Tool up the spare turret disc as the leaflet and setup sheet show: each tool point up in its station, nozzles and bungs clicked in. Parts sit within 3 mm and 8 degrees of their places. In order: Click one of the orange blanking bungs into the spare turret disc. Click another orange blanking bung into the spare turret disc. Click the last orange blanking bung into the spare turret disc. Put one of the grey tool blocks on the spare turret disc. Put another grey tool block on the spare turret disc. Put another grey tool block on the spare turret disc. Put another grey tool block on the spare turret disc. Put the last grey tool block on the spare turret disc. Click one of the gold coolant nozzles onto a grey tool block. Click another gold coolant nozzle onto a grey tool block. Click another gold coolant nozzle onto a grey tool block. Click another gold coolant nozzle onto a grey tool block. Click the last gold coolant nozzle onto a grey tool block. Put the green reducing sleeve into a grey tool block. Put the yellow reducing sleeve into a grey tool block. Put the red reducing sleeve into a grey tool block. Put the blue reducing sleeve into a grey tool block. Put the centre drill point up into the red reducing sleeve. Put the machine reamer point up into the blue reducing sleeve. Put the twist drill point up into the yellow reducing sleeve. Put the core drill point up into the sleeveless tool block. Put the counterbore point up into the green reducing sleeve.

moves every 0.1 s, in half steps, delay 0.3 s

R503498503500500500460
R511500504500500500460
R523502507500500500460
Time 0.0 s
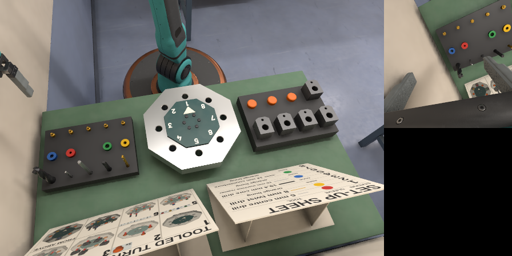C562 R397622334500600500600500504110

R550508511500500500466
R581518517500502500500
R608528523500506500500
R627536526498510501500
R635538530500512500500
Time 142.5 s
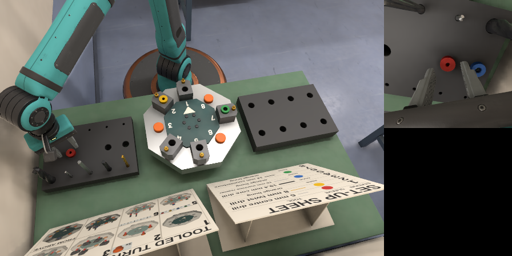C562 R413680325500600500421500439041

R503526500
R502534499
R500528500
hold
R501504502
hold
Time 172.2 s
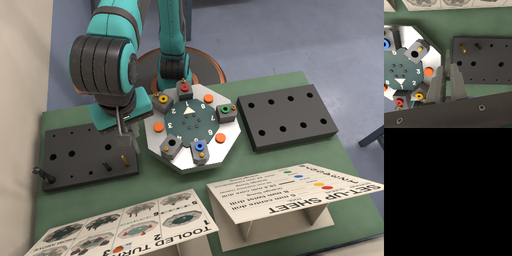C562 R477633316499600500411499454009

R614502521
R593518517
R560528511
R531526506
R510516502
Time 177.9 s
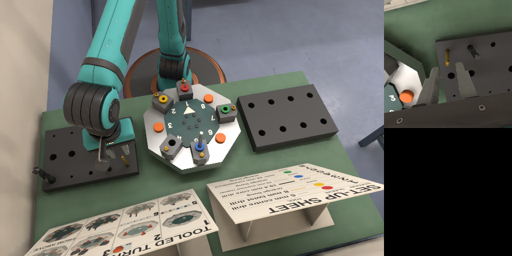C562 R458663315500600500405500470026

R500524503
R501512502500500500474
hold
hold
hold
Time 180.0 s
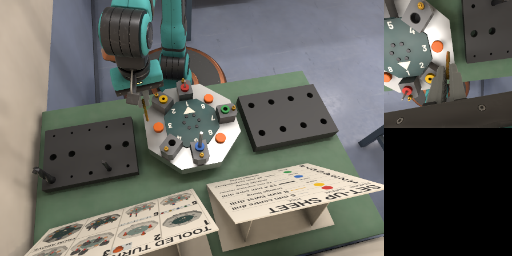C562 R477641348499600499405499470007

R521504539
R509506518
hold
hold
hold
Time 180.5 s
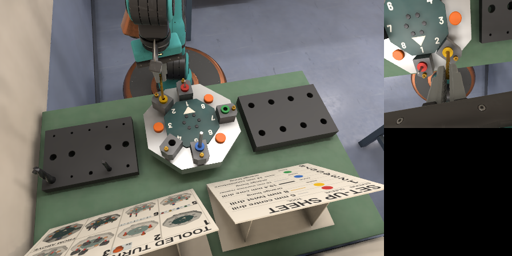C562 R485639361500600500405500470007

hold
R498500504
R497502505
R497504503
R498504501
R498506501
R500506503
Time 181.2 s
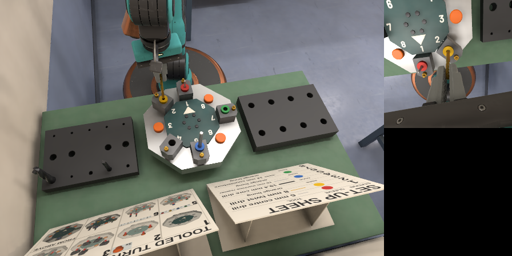C562 R484640362500600500405500470007

R500506503
R501506502
R501512502
R501520502
R503526503
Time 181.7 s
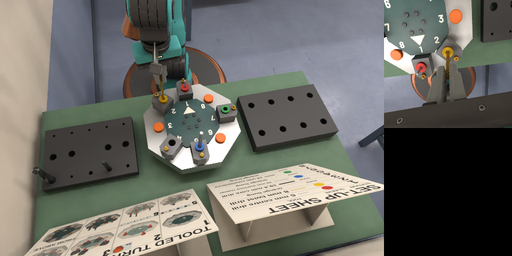C562 R484642362500600500405500470007

R501528504
R500526503
R500526503
R501524502
R501518502
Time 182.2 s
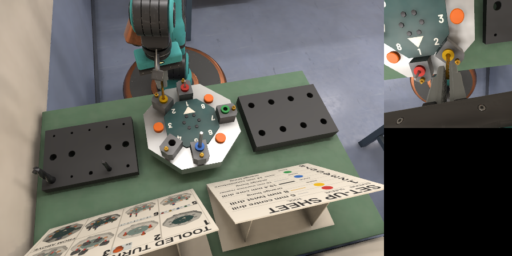C562 R485648362500600500405500470007

R500508503
hold
R500500503
hold
hold
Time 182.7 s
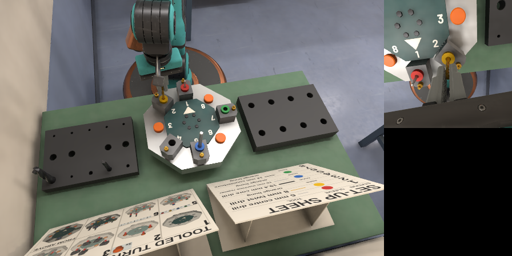C562 R485652362500600500405500470007

R500500503500500500519
hold
hold
hold
R501490502
R500478503
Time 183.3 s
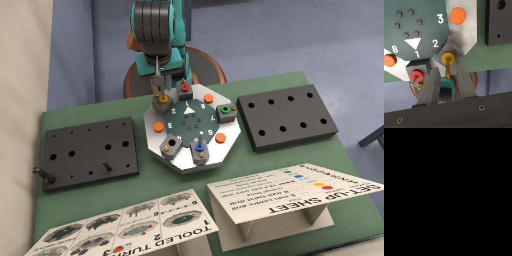C562 R485652362500600500405500470026

R489460496500500500509
R473444486
R448446467500502500500
R420466449500506500500
R401490431500508500500
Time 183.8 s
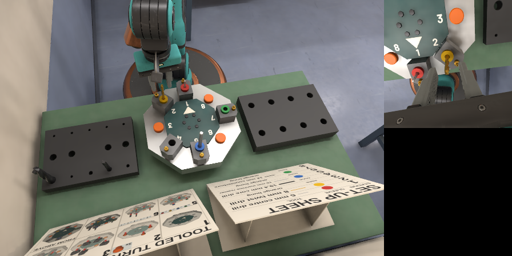C562 R483646361500600500405500470035

R392504423500510500500
R390510421500512500500
R390512424500512503500
R390514427500512503500
R390518427500512503500
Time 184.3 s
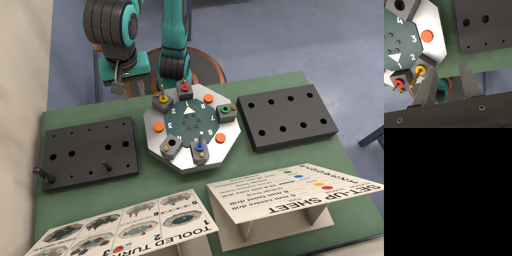C562 R462643346501600500403501476035

R388520426498512501500
R390522424498512501500
R391520426498512501500
R394518426500512503500
R396520425500512503500
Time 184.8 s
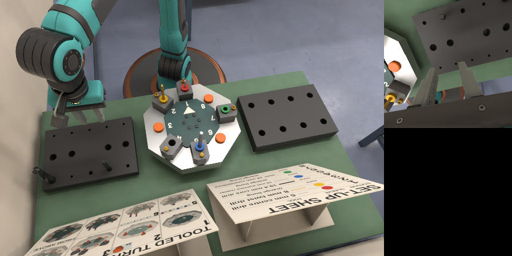C562 R437647328501600500401501485035

R394524423498512501500
R398528428498510501500
R409530438
R432530454
R462528472498502501500
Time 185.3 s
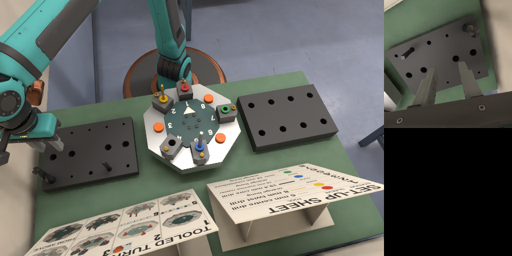C562 R413652310501600500400501494035

R484518487
R496508495
hold
R501498502
hold
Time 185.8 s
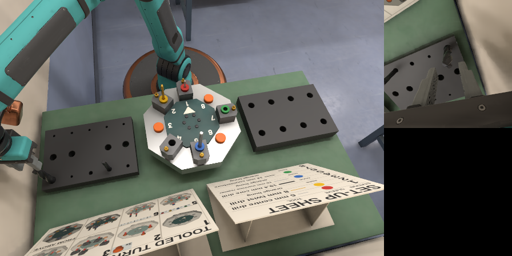C562 R403658303500600500400500495035

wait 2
R503520503
R503542503
R503550503
R501538504
R503520503
R503508503500500500465
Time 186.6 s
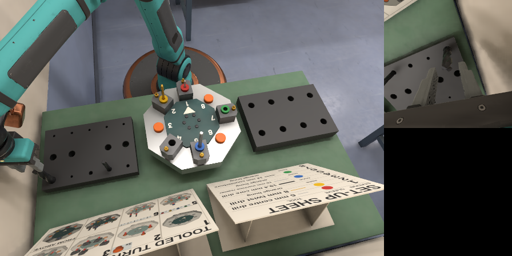C562 R403663303500600499400500495035

R503500500
hold
hold
R501494502
R503482503
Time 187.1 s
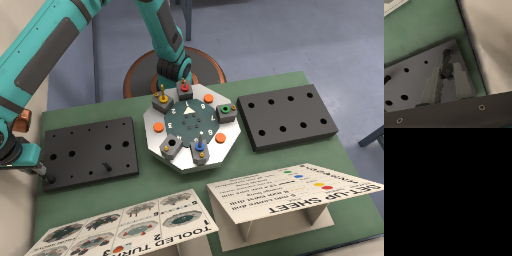C562 R403668303500600500400500495018

R504466502
R504442502
R510422502
R529414507500498500500
R555418514500496500500
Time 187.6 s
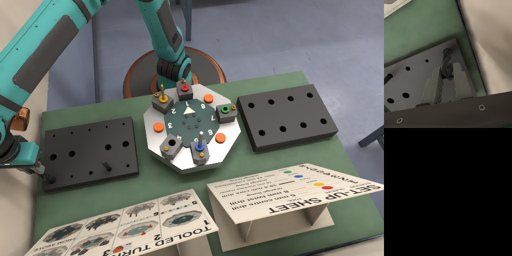C562 R403663303500600500400500495019

R592428521500490500500
R620438524500484500500
R636444532500480500500
R637452539500478500500
R636454544500478500500
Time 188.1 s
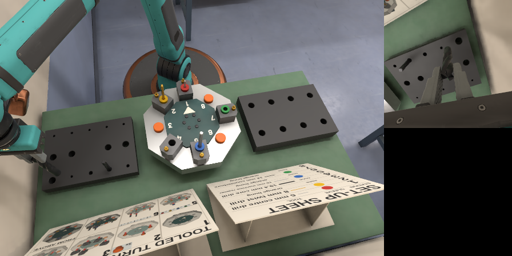C562 R418646306500600500400500490019

R635458543499478498500
R637460539499478498500
R637464533502478499500
R638464530502478499500
R638466530500478500500
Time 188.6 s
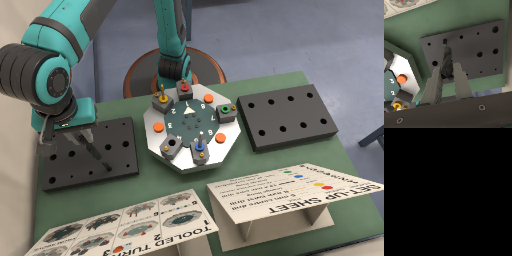C562 R448637315500600499404499473019

R640472533499478498500
R639482535499480498500
R618502531500486497500
R591520527500490497500
R554532516
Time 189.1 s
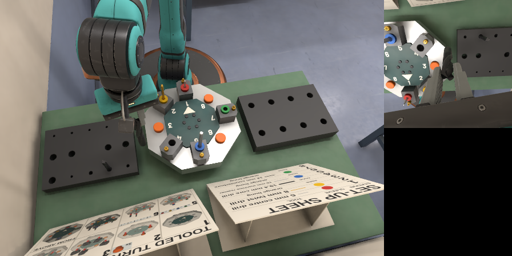C562 R480630323499600500410499457019

R526530507500498500500
R510518502
hold
R500498503
hold
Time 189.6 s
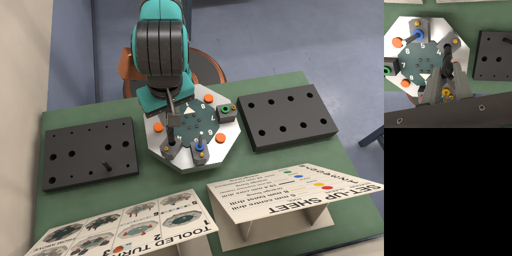C562 R492636326500600500411500454019

hold
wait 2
R502500499
R502504499
R502506499
R501506502
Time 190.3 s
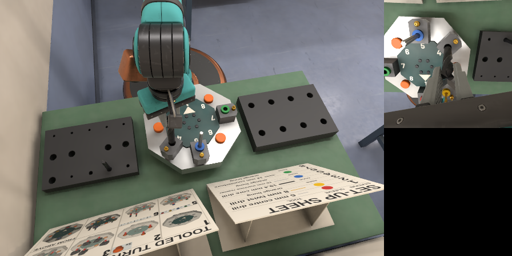C562 R492636326500600500411500454019

R501504502
R500504503
R500504503
R500506503
R500512503
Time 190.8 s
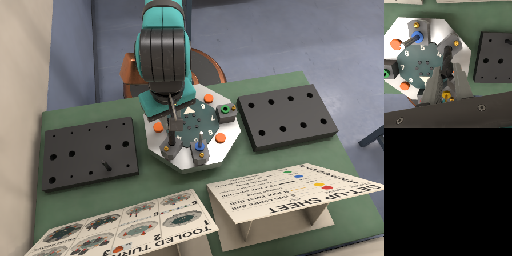C562 R493638326500600500411500454019

R501520502
R503528503
R501528504
R501524504
R500516503
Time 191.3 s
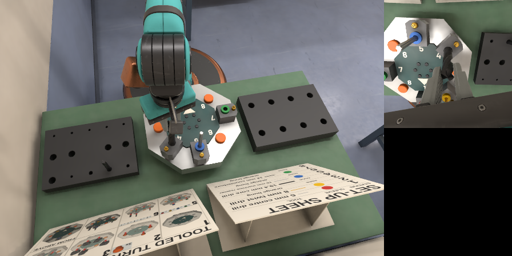C562 R493643326499600500411499454019

hold
R501502502
hold
hold
R501500504500500497516
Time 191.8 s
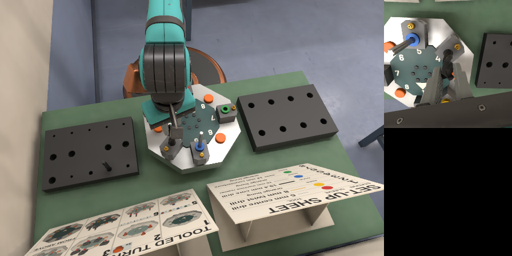C562 R493647326499600500411499454019

hold
hold
R500498500500500500500
R500490500
R501476502
R494454502500500500491
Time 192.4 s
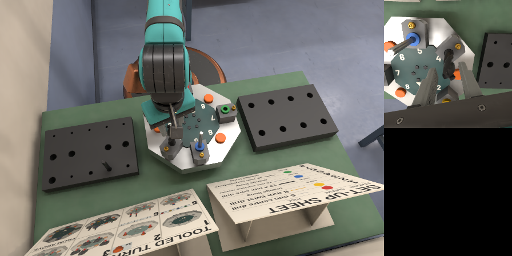C562 R493647326500600500411500454035

R483434498
R456444490
R422478480
R395518475
R382542469
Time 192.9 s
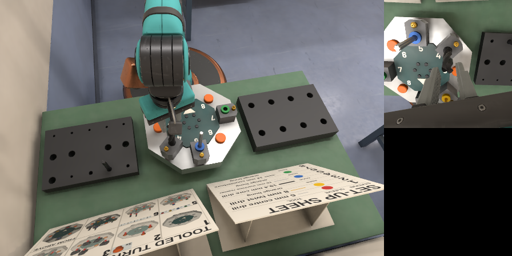C562 R491639326500600500411500454026

R381554467
R382562469
R388568472
R395576475
R410578480
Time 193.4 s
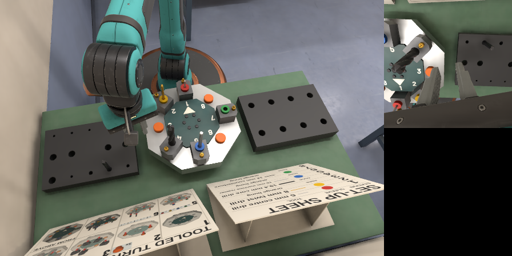C562 R467644319501600500411501453026

R429578485
R455566492
R479550496
R493528501
R498512501
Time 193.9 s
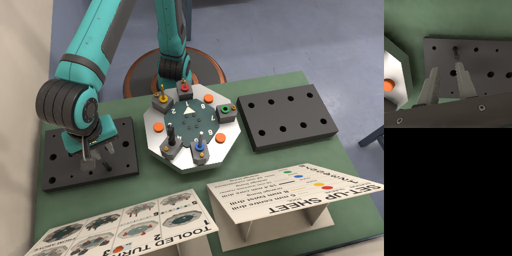C562 R446662313501600500411501454026

hold
hold
hold
R501518502
R501538502
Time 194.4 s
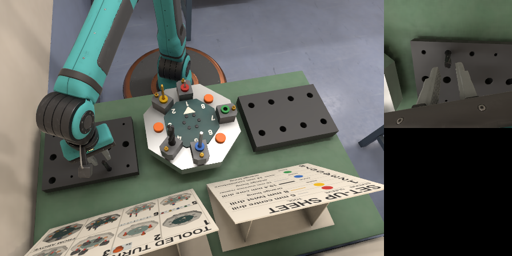C562 R444667312500600500411500454026

R500548500
R502538499
R501522502
R501508502500500500474
R501500502
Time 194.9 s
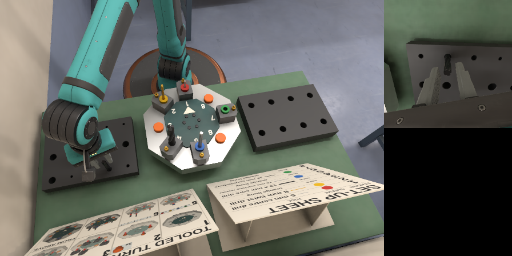C562 R444675312500600500411500454026

hold
hold
R501496502
R501484502
R504466502
R504444502
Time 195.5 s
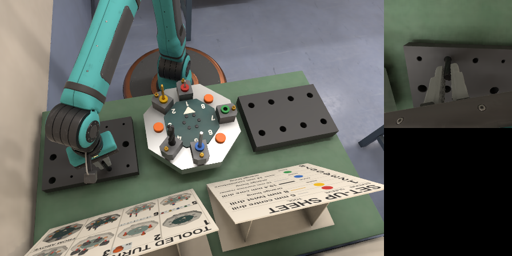C562 R444676312500600500411500454011

R505426503
R507408505
R512394508500498500500
R531384519500494500500
R554386529500492500500
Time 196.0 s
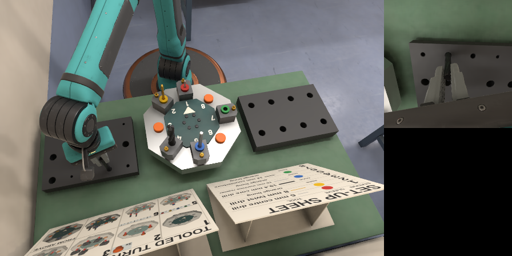C562 R445666312500600500411500454011

R585404539500490500500
R612430546500490500500
R628458553499488498500
R635476558499488498500
R634486561500488497500
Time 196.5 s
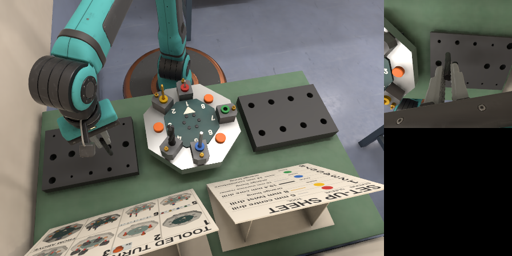C562 R456642318499600500414499449011

R636490563502488499500
R634494564502488499500
R634498567499488498500
R632500568500488497500
R632500568500488497500
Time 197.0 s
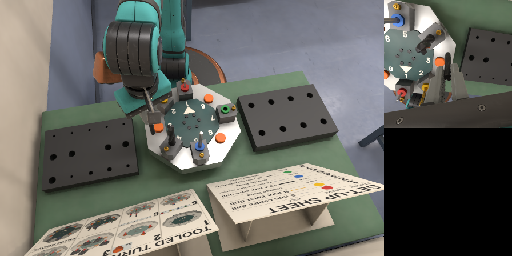C562 R486638331499600500419499442011

R632502565502488499500
R630506562502490499500
R614512555500492497500
R592518544
R559522529
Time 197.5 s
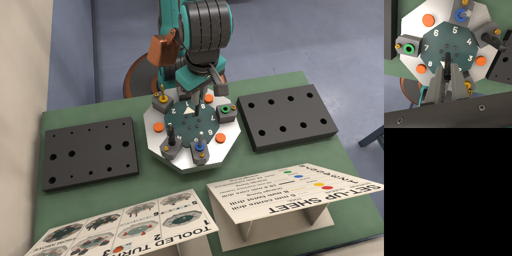C562 R516638347499600499425499434011

R534522516
R513516507
hold
hold
hold
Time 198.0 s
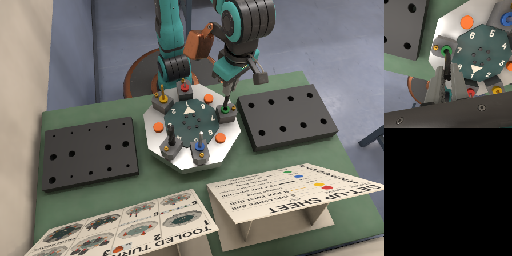C562 R532642354500600500426500432011

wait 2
R499502498
R499504498
R499506498
R498506501
R497504503
R497504503
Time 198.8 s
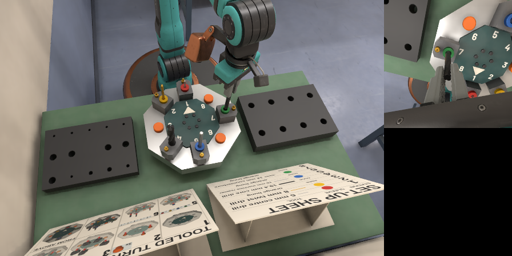C562 R532644354500600500426500432011

R498504501
R500508500
R501514502
R500522503
R500526503
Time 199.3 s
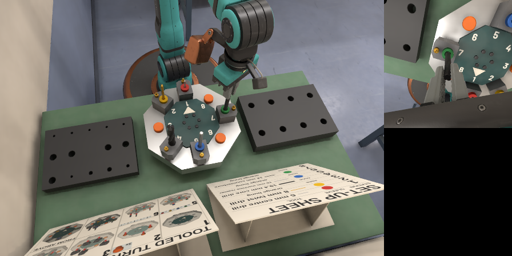C562 R532645354500600500426500432011

R500530503
R500528503
R500526503
R498522501
R498516501
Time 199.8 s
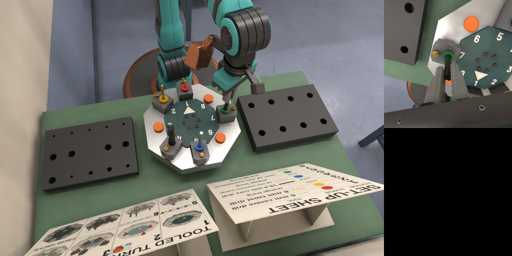C562 R532651354500600500426500432011

hold
hold
R498500501
hold
hold
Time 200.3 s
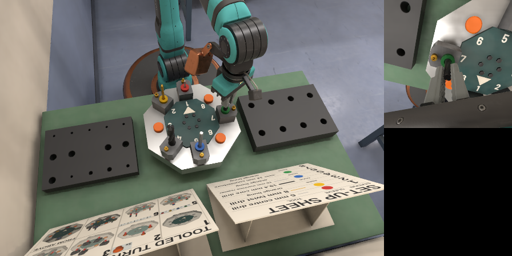C562 R532655354500600500426500432011

R500500503501500502515
hold
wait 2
R498490501
R498476501
R497450503
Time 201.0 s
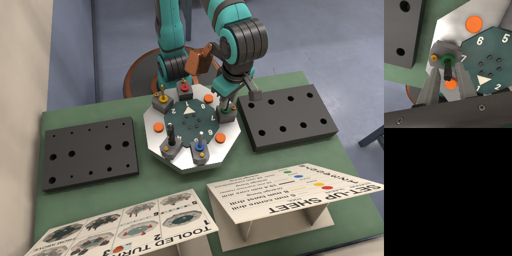C562 R532656354500600500426500432026

R496422508
R494404521499500498540
R493398542499500498540
R489410563500500500540
R487434580500500500540
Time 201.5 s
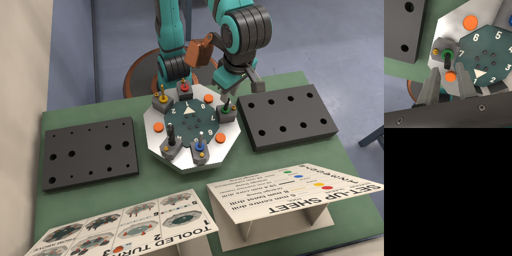C562 R532644355500600500426500432029

R486464575500500500531
R488484558
R494496533
hold
hold
